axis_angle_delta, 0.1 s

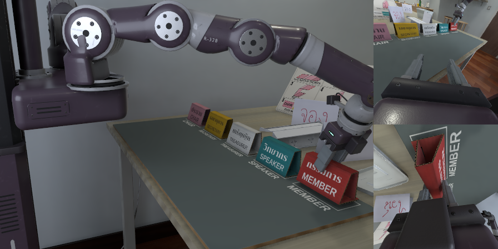R 566 -379 86, 3 43 -90, -100 7 0, 33. L 220 303 102, 64 -74 -19, -76 -65 0, 60. Base. Camera -90 -911 400, 43 86 -27, 89 -45 0

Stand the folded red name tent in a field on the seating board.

right position: -0.1 0.0 -0.1; gripper: 3.1
left position: 0.0 0.0 0.0
base: 0.0 0.0 0.0
